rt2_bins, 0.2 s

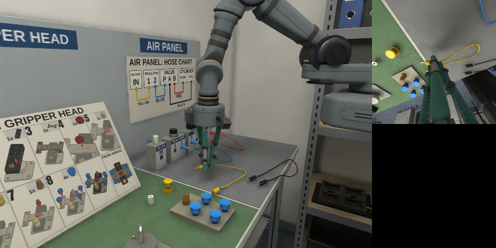R 415 342 69, 0 0 -100, 43 -90 0, 17. Base. Camera -39 896 394, 68 -69 -26, -71 -70 0

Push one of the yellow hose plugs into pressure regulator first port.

0 157 114 133 128 126 65 255 128 128 128
